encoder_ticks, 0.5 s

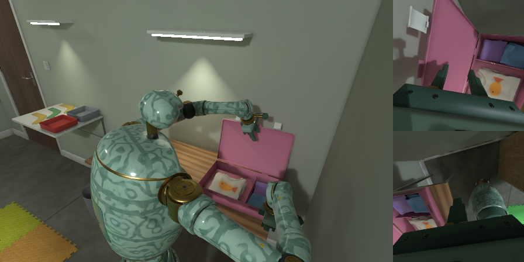R joints 101 81 -97 128 -120 91 -100, 395 -329 162, 9 13 -99, -86 -49 -14, 0. L joints 109 8 -84 68 98 -100 26, 666 19 329, 54 -2 -84, -76 -43 -49, 47. Torso joints 278. Base. Camera -146 -651 877, 48 74 -47, 84 -54 1
3193,2970,947,3505,688,3083,910,0,3287,2138,1097,2822,3164,911,2345,47,278,0,0,2048

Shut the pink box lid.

3193,2971,947,3505,687,3084,910,0,3300,2168,1101,2773,3065,946,2232,47,278,0,0,2048
